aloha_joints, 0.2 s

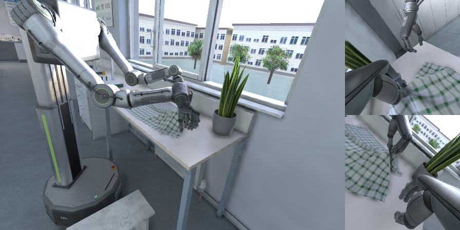R joints 43 12 61 40 -79 -49, 773 -189 948, -2 -3 -100, 56 83 -4, 36, tips 18 29 148, 25 82 149, 5 82 149, -15 82 145, -33 85 130. L joints 40 -3 74 21 -79 -30, 748 43 978, 1 -1 -100, -70 71 -1, 0, tips 18 -48 148, 26 -61 150, 3 -56 149, -14 -57 145, -33 -60 130. Torso joints 898. Camera 738 -1000 1380, -4 91 -41, 99 8 9
[0.699, -0.051, 1.297, 0.360, -1.387, -0.521, 0.00, 0.018, -0.048, 0.148, 0.026, -0.061, 0.150, 0.003, -0.056, 0.149, -0.014, -0.057, 0.145, -0.033, -0.060, 0.130, 0.751, 0.211, 1.059, 0.696, -1.377, -0.858, 0.31, 0.018, 0.029, 0.148, 0.025, 0.082, 0.149, 0.005, 0.082, 0.149, -0.015, 0.082, 0.145, -0.033, 0.085, 0.130, 0.898]

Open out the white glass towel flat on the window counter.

[0.699, -0.051, 1.297, 0.360, -1.387, -0.521, 0.00, 0.023, -0.088, 0.127, 0.023, -0.038, 0.139, 0.006, -0.046, 0.143, -0.014, -0.057, 0.145, -0.033, -0.060, 0.130, 0.723, 0.184, 1.074, 0.716, -1.357, -0.899, 0.25, 0.018, 0.032, 0.148, 0.025, 0.077, 0.149, 0.005, 0.079, 0.149, -0.015, 0.076, 0.145, -0.033, 0.079, 0.130, 0.898]
